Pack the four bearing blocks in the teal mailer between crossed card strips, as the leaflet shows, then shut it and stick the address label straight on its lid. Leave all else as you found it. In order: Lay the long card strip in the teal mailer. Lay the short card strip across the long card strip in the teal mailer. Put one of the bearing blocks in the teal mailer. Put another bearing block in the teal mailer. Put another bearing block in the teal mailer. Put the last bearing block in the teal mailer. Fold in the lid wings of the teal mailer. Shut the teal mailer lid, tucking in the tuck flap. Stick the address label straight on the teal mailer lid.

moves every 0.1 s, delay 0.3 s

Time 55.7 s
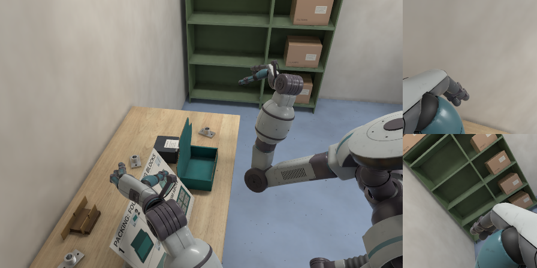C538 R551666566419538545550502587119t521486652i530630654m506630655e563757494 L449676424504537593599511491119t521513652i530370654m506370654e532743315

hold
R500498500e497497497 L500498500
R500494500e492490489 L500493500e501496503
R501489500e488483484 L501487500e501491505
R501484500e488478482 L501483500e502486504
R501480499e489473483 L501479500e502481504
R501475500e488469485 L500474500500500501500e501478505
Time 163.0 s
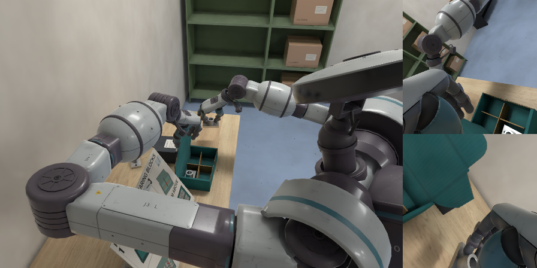C538 R509722557498594533400500496024t521534653i530577654m506579655e640687507 L480685478482597519428500430055t522480653i530404654m506405654e428622348

R500491477500481500500 L459503506499514499500
R498492476499481500500 L459510509498514500500e504514517
R497494476499482500500 L460517511498515500500e506513523
R496496476499482499500 L462521512499515500500e507515527
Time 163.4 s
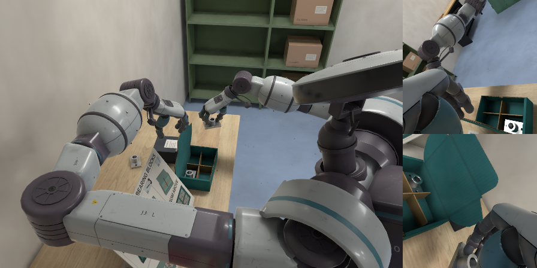C538 R510715546489594532406500466024t521534653i530577654m506579655e645682508 L464676478488597522413501450055t522480653i530404654m506405654e428628347

R494499476499482499500 L464527512499514501500e509517529
R491498476499482500500 L465528512498514501500e512515532
R490500476499482500500 L467530510498514501500e513513534
R490504477499482499500 L471535508499514501500e514515533
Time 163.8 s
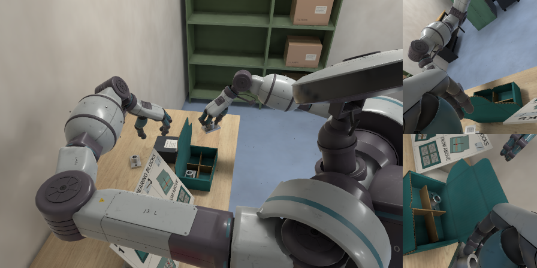C538 R509713536482594528417501444024t521534653i530577654m506579655e644681509 L449682481494597522405501468055t522480653i530404654m506405654e430632354

R488504479500482500500 L476536504499514501500e514515530
R486505480500482500500 L483538500499514501500e514514527
R485509481499482499500 L493541495499514502500
R484510484500482499500 L501539492498514502500
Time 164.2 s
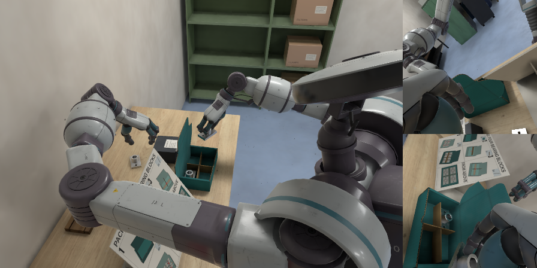C538 R504714525474594521438500422024t521534653i530577654m506579655e635685509 L434697485500598522400501493055t522480653i530404654m506405654e436641371

R484514486500482500500 L509539489498514501500
R484517490500483500500 L512537489499512501500e505515504
R486520494500485499500 L511534494499509501500e505513505
R488520498500489499500 L507529498499507501500e507512508
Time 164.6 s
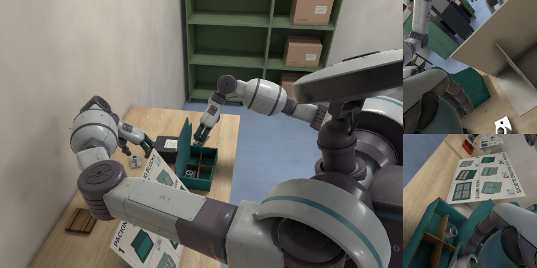C538 R497718517470594513462500408024t521534653i530577654m506579655e623689509 L432714483503598520401501514055t522480653i530404654m506405654e441649378

R494515500500494500500 L505519499e505509506
R498503500 L501504500
hold
L501501499500500500500
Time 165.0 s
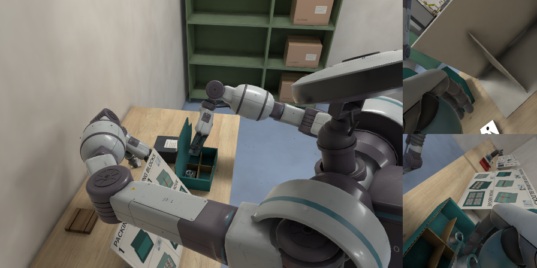C538 R492727514468595506481500402024t521534653i530577654m506579655e614693508 L436728480505598519404500527055t522480653i530404654m506405654e443654380

hold
hold
hold
R500499501
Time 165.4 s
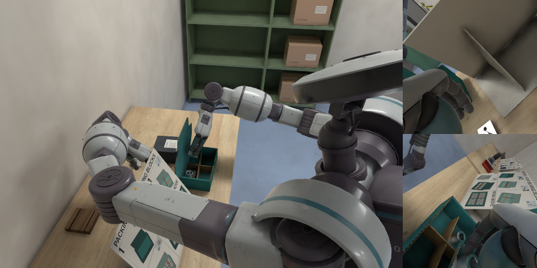C538 R492727514468594506482500402024t521534653i530577654m506579655e614692508 L436728480505598519404500527055t522480653i530404654m506405654e443654380

R500499501
hold
hold
hold
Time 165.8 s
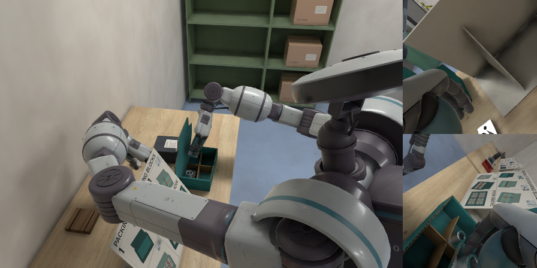C538 R492727514468594506482500402024t521534653i530577654m506579655e614692508 L436728481505598519404500527055t522480653i530404654m506405654e443654380

Le499493501
Le498487502
R500499500t502517495 L500499500e498484503
Le499485503
hold
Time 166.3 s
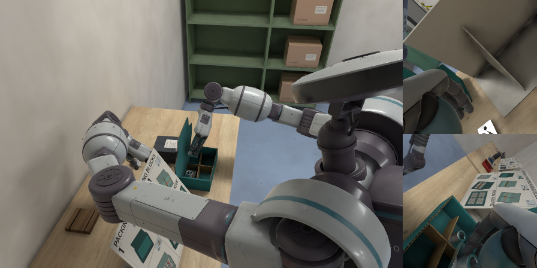C538 R492727514468594506482500402024t521534653i530577654m506579655e614692508 L436728481505598519404500527055t522480653i530404654m506405654e442651381

hold
hold
hold
R498508502499498499500 L501511501t500498500i500501500m500501500
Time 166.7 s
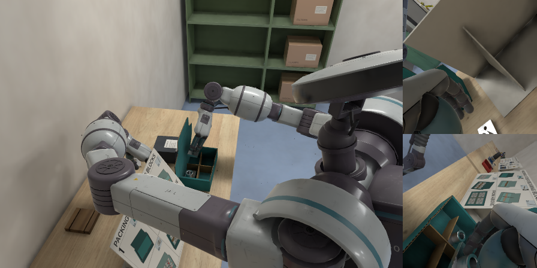C538 R492727515468594506482500402024t521534653i530577654m506579655e614692508 L436728481505598519404500527055t522480653i530404654m506405654e442647381

R496518503498497498500 L503522503t500495500i500504500m500504500e507511509
R496523502499498498500 L503529505m500505500e510514511
R498522501500499499500 L501526506t500495500i500504500m500505500e510514511
R501521500 L503524505t500496500i500504500m500505500e510514511
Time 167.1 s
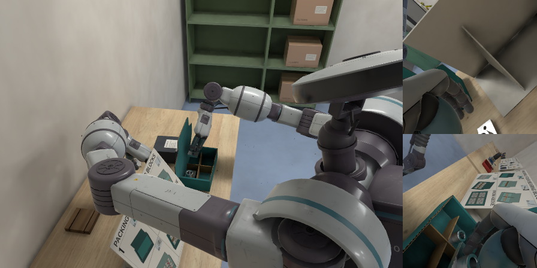C538 R491729515468595504484499401024t521534653i530577654m506579655e611693507 L437731481505598519404500527054t522479653i530405654m506405654e444650383

R502519498 L503520503500500500500t500496500i500504500m500504500e509512509
R502516498 L501513502t499497500i500504500m500504500
R502515498 L500509501t499496500i500504500m500504500
R501512499 Lt500496500i500504500m500504500
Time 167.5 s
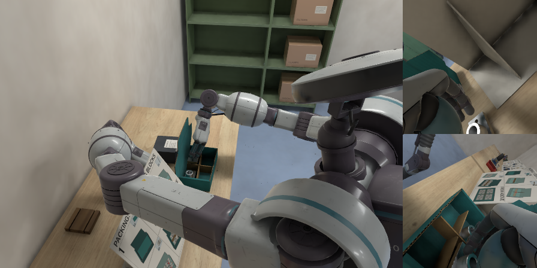C538 R491739515470595503485498401024t521534653i530577654m506579655e610696506 L437742483506598518404500527042t522474653i530410654m506412654e448656388

R500509499 Lt500496500i500504500m500504500
Lt500496500i500504500m500504500
R501501500 Lt500496500i500504500m500504500
Lt500496500i500504500m500499500
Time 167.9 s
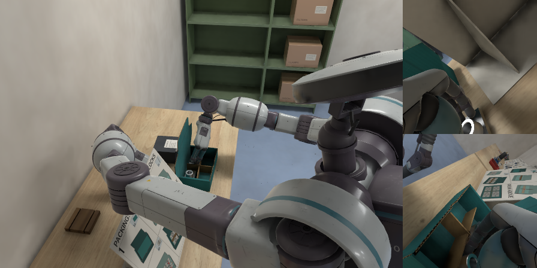C538 R491745515470595503485498401024t521534653i530577654m506579655e611698504 L438746484506598518404500527033t521469653i530415654m506416654e449657389

Lt500501500i500504500m500499500
Lt500496499i500501499m500502499
Lt501491498i500504499m500504499
R500499499
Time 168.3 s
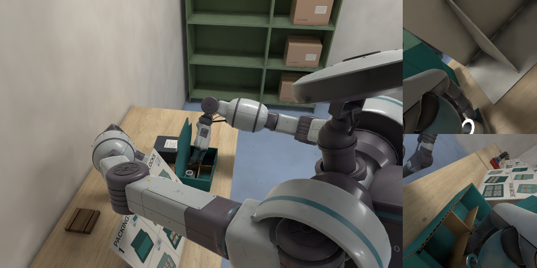C538 R491746515470595503485499401024t521534653i530577654m506579655e611698504 L438745484505598519404500527028t521467654i530419655m506418655e449657389

Lt501491498
Lt501490498i500506499m501504499
Lt501488497i500507498
Lm500505499
Lt501488497i499507498
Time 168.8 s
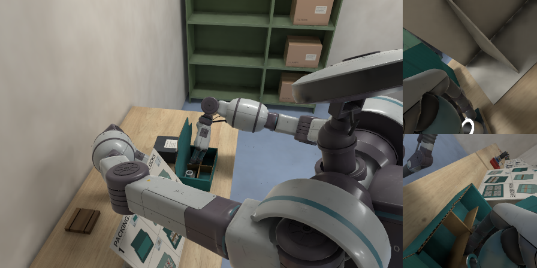C538 R491746514470595503485499401024t522534653i530577654m506579655e611698504 L438745484505598519404500527026t522466653i530420655m506419654e449657389

R500500500t500509498i500495499m500496499 L500500500
Rt501500500i500499500m500499500
Rt500499500i500501500m500501500
hold
Rt499500500i500501500m500501500
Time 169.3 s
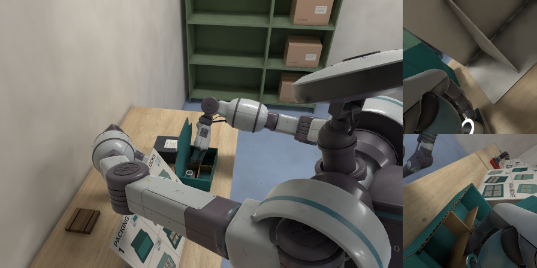C538 R491746514470595503485499401025t521533653i530578655m505580655e611698504 L438746484506598519404500527025t522465653i530420654m505419655e449657389

hold
R500497500
R500493500m500500499
R500486500t500500499
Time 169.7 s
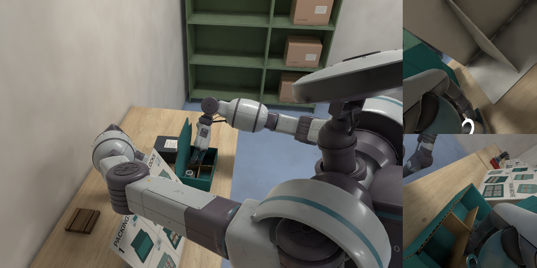C538 R491746514470595503485499401028t522532653i530579655m505581655e611698504 L438745484506598519404500527025t522465653i530420654m505419655e450657389

R500477500
R500477501i500501500m500501501
Rt500501501i500503500m500502501
R500499500t500502501
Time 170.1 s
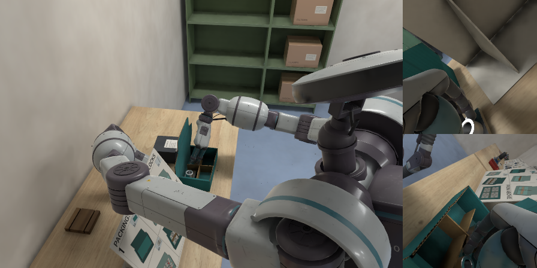C538 R491740514470595503485499401028t521532652i530579655m505581654e611696505 L438745484506598519404500527025t522465653i530420654m505419655e450657389

Rm500501500
hold
R503493500 L500497500
R509482500 L500493500t500488497m501505498
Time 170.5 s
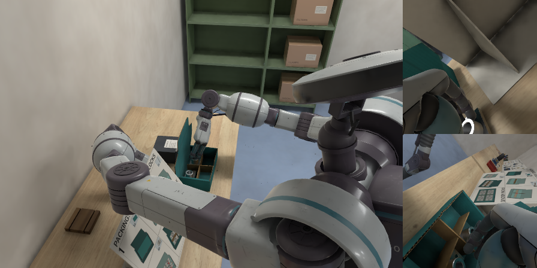C538 R491737515470595503485499401029t521533653i530582655m505583655e611695506 L438745484506598519404500527025t522465653i530420654m505419655e450657389

R518474503e518487508 L500483500
R529474506e527484508 L500473500
R537478511 L499463502t500487497i500508498m500506498
R541483514 L499455505t500485497i500509498e494475498
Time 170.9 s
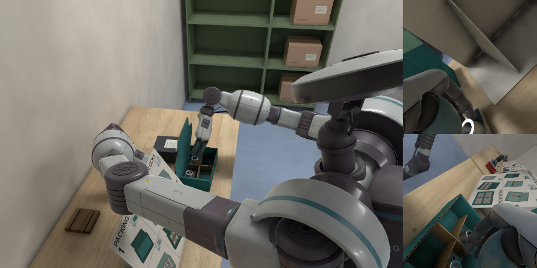C538 R495730515470595504485499401029t521533653i530582655m505583655e615692508 L438742484505598518404500527025t522465653i530420654m506419655e448655388

R542487515 L499453508t500484496m500507498e496474501
R542488515 L499451509t500483495i500510497e498474504
R542488515 L498452508m501507497e500476504
R541484514 L498450507e500475503
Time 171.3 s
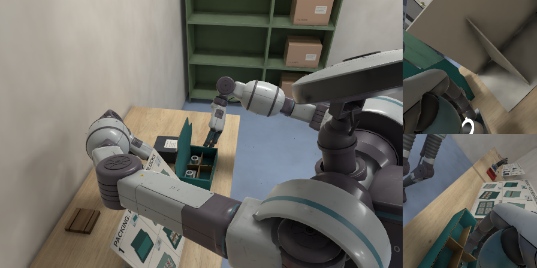C538 R510723520469595504485499401029t521533653i530582655m505583655e627687510 L437727485505598519404500527025t522465653i530420654m505419655e446648386

R536483511 L500451504e499475501
R528481508 L501451500e497475496
R517484505 L501450497e495474492
R507492502 L501452494e495474490
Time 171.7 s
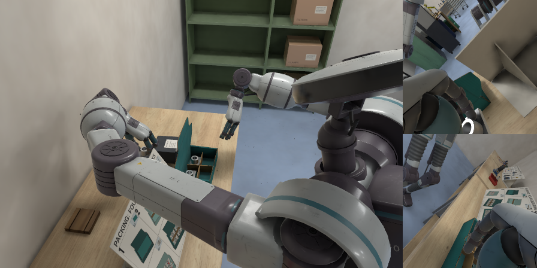C538 R530716527469595503485499401029t521533653i530582655m505583655e646677510 L437703489505598519404500527024t521465653i531421654m506419654e444634388

L500453492e494475490
L500451492e495475490
L500455493e498477492
L500460494
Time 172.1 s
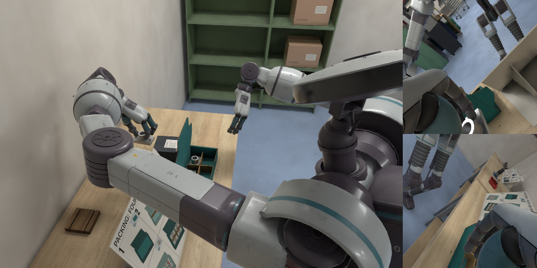C538 R534711528470595503485499401029t521533653i530582655m505583655e650673510 L437684487505598519404500527024t521465653i531421654m506419654e443626385

L501473496
L501489498
hold
R499500501
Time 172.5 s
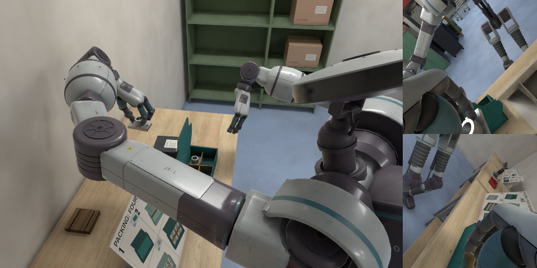C538 R534711528470595503485499401029t521533653i530582655m505583655e650673511 L437665484505598519404500527024t521465653i531421654m506419654e441615381

hold
hold
B500497502
Lt502483495m500508497 B500494504
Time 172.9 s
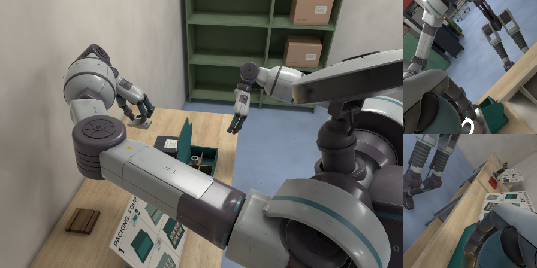C538 R534711528470595503485498401029t521533653i530582655m505583655e650673511 L437664484505598519404500527024t521465653i531421654m506419654e441615381

L500500501 B501490507
B501487509
B501484511
B502482513
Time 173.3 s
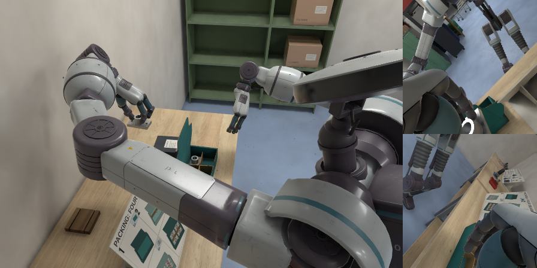C538 R533711529470595503486499401029t521533653i530582655m505583655e649673512 L437664483505598519404500526024t521465653i531421654m505419654e442614381

B502479515
B502476516
B502474518
B503472520
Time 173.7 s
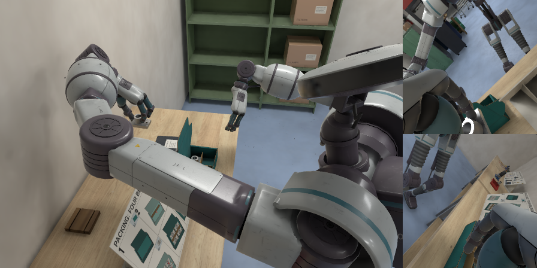C538 R531711534470595502490499401029t521533653i530582655m505583655e647673522 L437664484505598519403500522024t522465653i531421654m505419654e446615382

B503469522
B503467523
B503466524
B503465525
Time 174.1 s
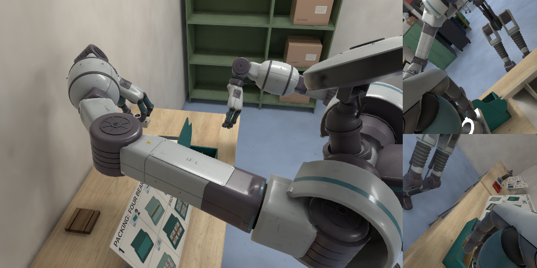C538 R527711541470595500496499400029t521533653i530582655m505583655e644673536 L436664485503598519401500517024t522465653i531421654m505419654e451615384

B504463525
B504462526
B504462527
B504462528
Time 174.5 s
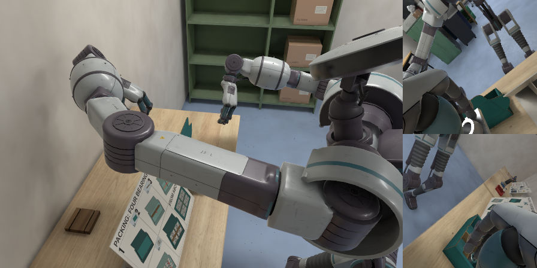C538 R521711549470595498504499400029t521533653i530582655m505583655e638673553 L435664487502598519400500509024t522465653i531421654m505419654e458615387

B504461527
Lt501484496i499509497m501508497 B503461527
B503461527
B504462527
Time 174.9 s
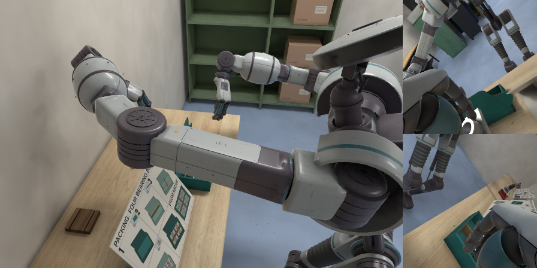C538 R515711556470595495511498401029t521533653i530582655m505583655e633673566 L433664488500598519400500502024t522465653i531421654m505419654e463615389

B504463526
B503464525
B503466524
B503467523
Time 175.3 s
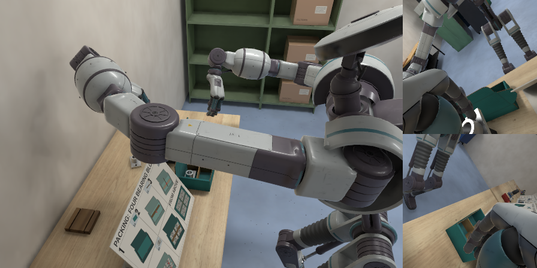C538 R507711565471595493520499402029t521533653i530582655m505583655e622673588 L432664490499598519400500493024t522465653i530421654m505420654e471615394

B503469522
B503471521
B503473519
B502475517
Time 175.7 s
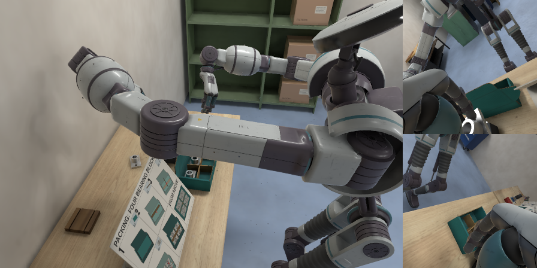C538 R500711571471595490527498404029t521533653i530582655m505583655e613673602 L431664491497598519401500485024t522465653i530421654m505420654e476615398

B501478515
B501481513
B502484511
B501487509
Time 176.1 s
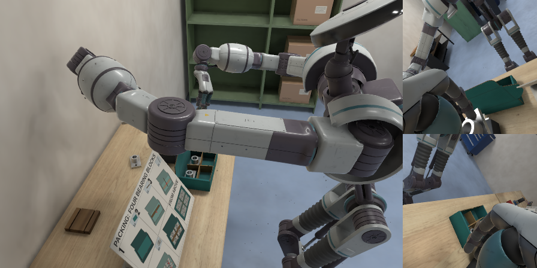C538 R495712575472595489531498405029t521533653i530582655m505583655e607673611 L429664491496598519402500481024t522465653i530421654m505420654e479615401

B501490507
B501493505
B500496503
hold
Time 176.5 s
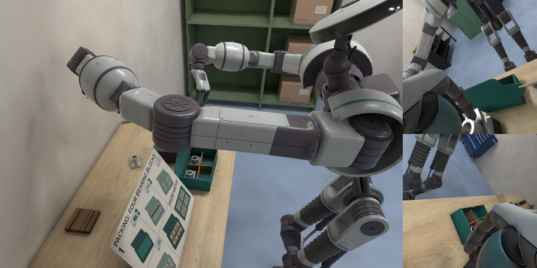C538 R492712578472595488535498406029t521533653i530582655m505583655e602673618 L429664492496598519403500477024t522465653i530421654m505420654e482615404

hold
hold
hold
hold
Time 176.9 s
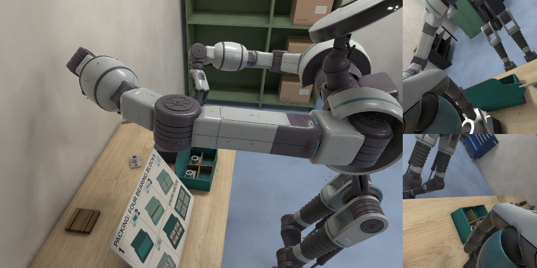C538 R491711578472595488535498406029t521533653i530582655m505583655e601673619 L429664492496598519403500477024t522465653i530421654m505420654e483615404

hold
hold
hold
R490499491t500499500i500501500 L515498497500496500500
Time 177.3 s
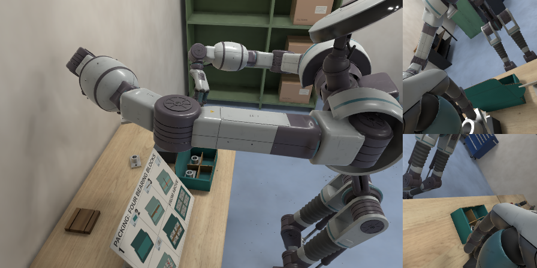C538 R491711578472595488535498406029t521533653i530582655m505583655e601673619 L429664492496598519403500477024t522465653i530421654m505420654e483615404

R479498482t500496500i500505500m500504500 L531498494500491500500
R472498475t500492500i500508500m500508500 L541499489500488500500e505494444
R470498472501501499500t500490500i500510500m500510500 L547501487501486499500e508494442
R468501471501501498500t500490500i500509500m500509500 L551502488501485499500e511496443
R467502472 L552504489501485499500e513497446
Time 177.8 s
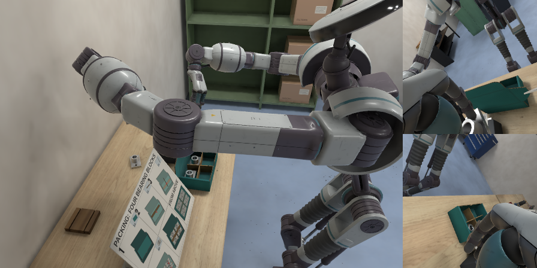C538 R485711573472595488535498406033t521531653i530585655m505585655e592678615 L437664491493598518405499468024t522465653i530421654m505420654e484613389

R466502472501501499500 L552506490501485499500e514496452
R466502472501501499500t500499500 L551509490501485498500e515497456
R465500472501501499500 L550509490501486499500e515496461
R466502471501501499500 L549513489501486499500e515497464
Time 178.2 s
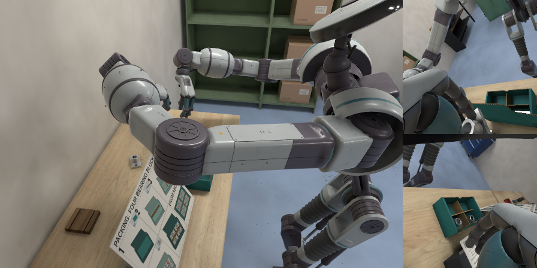C538 R471712561474596489534498406054t521521653i530595655m505595655e575683607 L459666486489598516415499448024t522465653i530421654m505420654e489611366

R466502472501501499500 L548518490501485499500e515498467
R465500473501501499500 L545521491501485499500e515495471
R465502473501501499500 L540530494501485499500e511498479
R465505473501501499500 L533537497501485499500e507500486
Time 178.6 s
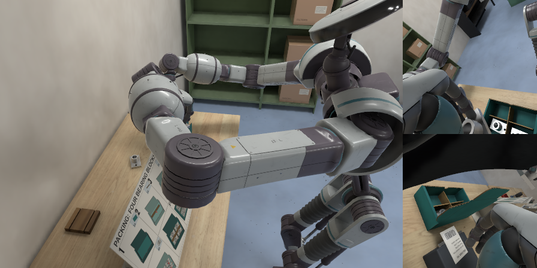C538 R458713550477597490533498406055t521520653i530595655m505595655e562685599 L478670483486598513426499433024t522465653i530421654m505420654e494609355

R465507474501501499500 L525544500501485499500e502501496
R465506473501501500500 L518546503501486499500t500484496m501509497e498499504
R468511473501501499500 L513550506501486500500e493500513
R469513473501501499500 L508549507501485500500e491503517
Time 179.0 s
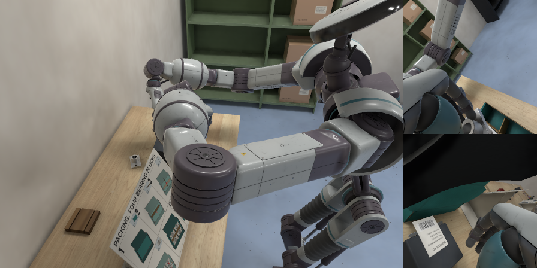C538 R443714538479597492532499405055t521520653i530595655m505595655e546685587 L495683480484598510444499417024t522465653i530421654m505420654e499607346

R471516475 L504549508501485500500
R474517477501501500500 L501548508501486500500
R481524483 L498544506501489500500
R487525489501501500500 L495535504501492501500
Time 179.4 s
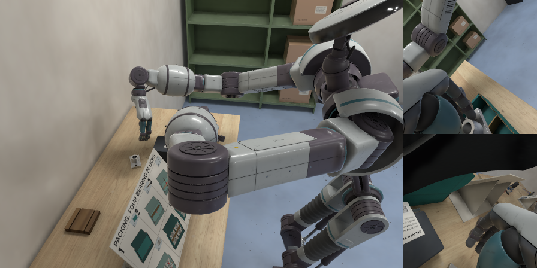C538 R427718524482598493531499405055t521520653i530595655m505595655e530682571 L500707483483598506466500406024t522465653i530421654m506420654e495609354

R494516496 L496519502
L499506501
L500499501500499501500
hold
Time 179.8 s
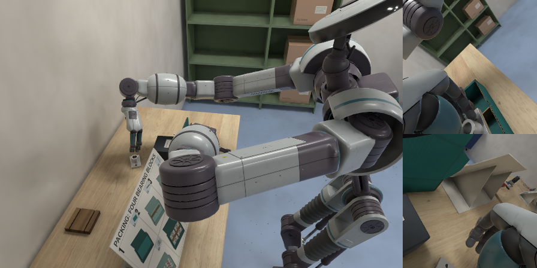C538 R420728517483598494530499405055t521520653i530595655m505595655e525683562 L499725485482598504481500402024t522465653i530421654m506420654e492623355

L500500500500500500500
hold
hold
R505502506
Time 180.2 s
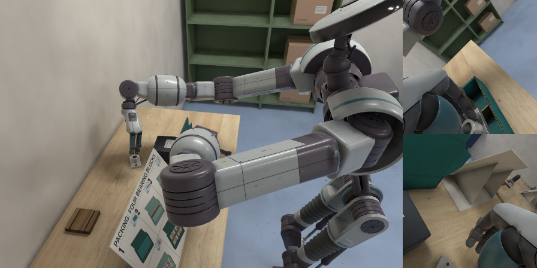C538 R420728518482598494530500405055t521520653i530595655m505595655e525683563 L499725486481598504481500402024t522465653i530421654m506420654e492624355

R509503511500501500500 L501500500
R507503510 L501500500
R503501503
hold
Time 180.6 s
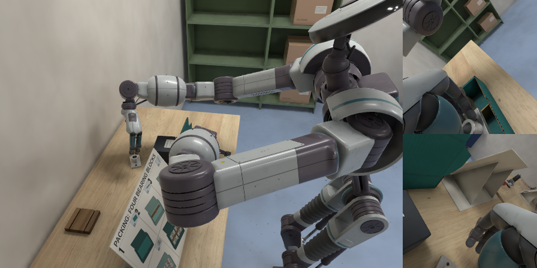C538 R420729518482598494530500405055t521520653i530595655m505595655e526683564 L498725485481598504481500402024t522465653i530421654m506420654e492624355

hold
hold
hold
R498511500t500504500i500496500m500496500 L503501503500502500500
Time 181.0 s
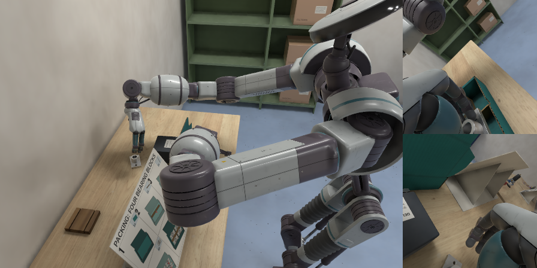C538 R422729521482598494529500404055t521520653i530595655m505595655e528684566 L499725485481598504481500402024t522465653i530421654m506420654e492624355

R496522499t500506500i500495500m500494500 L506505505500503499500
R495527498i500495500m500494500 L506510505500502499500e496503509
R494525499t500505500i500495500m500494500 L503514504
R496523500t500504500i500495500m500494500 L501518502500501500500
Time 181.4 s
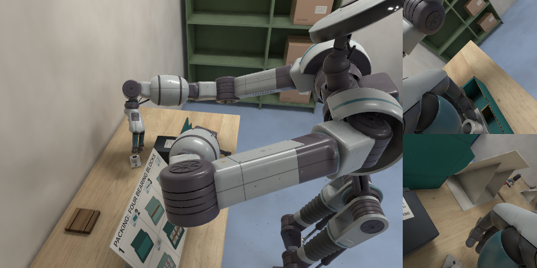C538 R422732521482598494529500404051t521522653i530594655m505593655e527685564 L499725486481598504479500402024t522465653i530421654m506420654e491624357

R497520499t500504500i500495500m500494500 L501521500
R497513499t500504500i500495500m500494500 L500521500
R498508499t500505500i500495500m500494500 L499520500
R500504500t500505500i500494500m500498500 L499518500
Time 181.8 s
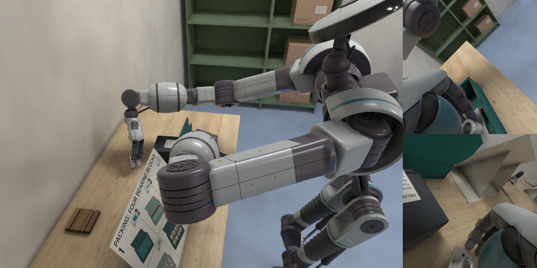C538 R420743520483598494529499404038t521528653i530587655m505586655e526687560 L501733488482598504478500403024t522465653i530421654m506420654e490629359

Rt500505500i500494500 L499516500
Rt500500499i500494500 L499512501
R500500500t500503499i500497499m501496499 L499508500
Rt501510498i499494498m501494498 L500505500
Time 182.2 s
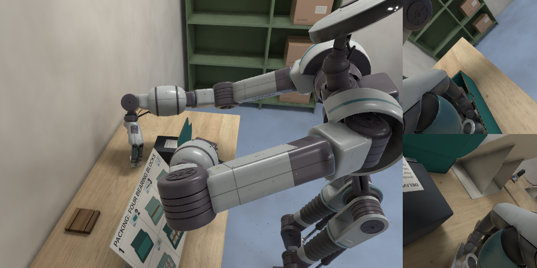C538 R419747520482598494529500404029t522532653i530582655m505581655e526688559 L500740488483598504478500403024t522465653i530421654m506420654e490635360

Rt501512498
Rt501513497i499494498 Lt500483495i499508498m501509496
Rt501513497
Lt500487497i499506499m500507497
